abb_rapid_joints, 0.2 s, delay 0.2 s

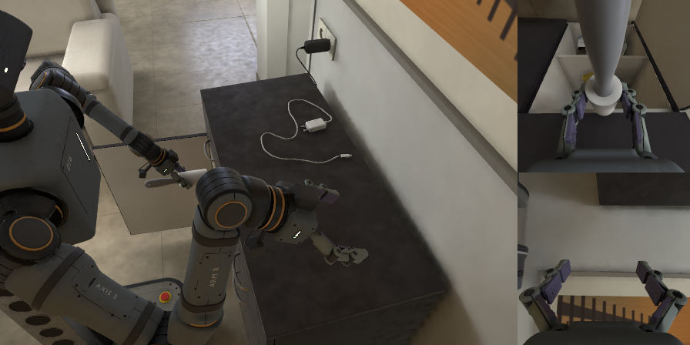R joints 47 29 118 29 -104 13, 598 -298 1165, 85 0 -53, -1 100 -1, 106. L joints -54 62 129 7 -45 62, 309 336 670, 48 6 -88, -10 100 1, 50. Torso joints 624. Camera 388 -619 1671, 13 67 -73, 98 -21 -1
T_ROB_R: MoveAbsJ [47.5,28.9,118.2,29.5,-104.2,13.3], vmax, fine, tool0;
T_ROB_R: g_MoveTo 106.0;
T_ROB_L: MoveAbsJ [-54.4,62.3,128.6,6.7,-44.9,61.9], vmax, fine, tool0;
T_ROB_L: g_MoveTo 50.1;
Set_torso [624.5];

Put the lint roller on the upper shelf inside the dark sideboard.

T_ROB_R: MoveAbsJ [47.4,28.8,118.2,29.4,-104.1,13.2], vmax, fine, tool0;
T_ROB_L: MoveAbsJ [-56.2,49.9,123.1,-19.8,-40.0,80.3], vmax, fine, tool0;
T_ROB_L: g_MoveTo 40.6;
